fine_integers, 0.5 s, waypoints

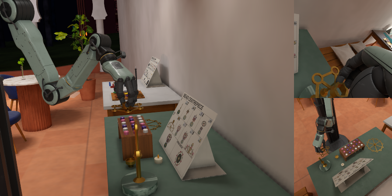R 508 -362 328, 2 -4 -100, 46 -89 4, 27, tips 20 32 148, 31 78 150, 8 78 149, -13 51 67. Camera 400 -1418 594, 17 96 -23, 98 -19 -5
50807,-36152,32805,30161,7302,146,2695,1990,3193,14835,3118,7787,14984,843,7809,14942,-1339,5131,6745

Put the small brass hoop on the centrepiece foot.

52734,-43184,30868,30114,7272,171,1246,2148,4978,14345,2946,6781,14687,817,7093,14693,-1334,5047,6801
